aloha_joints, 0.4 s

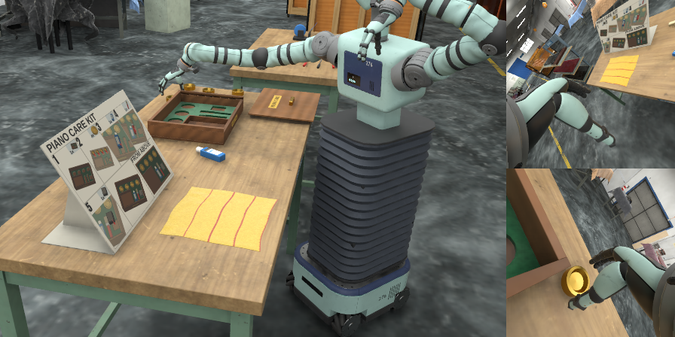R joints 36 65 0 53 71 -71 19, 541 -671 40, -3 -8 -100, 92 -39 0, 74, tips 13 -4 104, 17 82 105, 4 83 105. L joints 153 95 -95 122 -117 118 -150, 379 267 403, 1 -1 -100, -97 -26 -1, 81, tips 13 10 103, 18 -89 104, 3 -90 105. Torso joints 224. Base. Camera 1431 1215 725, -52 -73 -45, -83 56 4
[2.662, 1.666, -1.665, 2.138, -2.050, 2.060, -2.623, 1.00, 0.013, 0.010, 0.103, 0.018, -0.089, 0.104, 0.003, -0.090, 0.105, 0.636, 1.133, 0.004, 0.916, 1.248, -1.247, 0.323, 0.91, 0.013, -0.004, 0.104, 0.017, 0.082, 0.105, 0.004, 0.083, 0.105, 0.224, 0.000, 0.000, 0.000]

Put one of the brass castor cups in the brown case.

[2.662, 1.666, -1.665, 2.138, -2.050, 2.060, -2.623, 1.00, 0.013, 0.010, 0.103, 0.018, -0.089, 0.104, 0.003, -0.090, 0.105, 0.620, 1.122, 0.003, 0.921, 1.237, -1.227, 0.323, 0.91, 0.013, -0.004, 0.104, 0.017, 0.082, 0.105, 0.004, 0.083, 0.105, 0.224, 0.000, 0.000, 0.000]
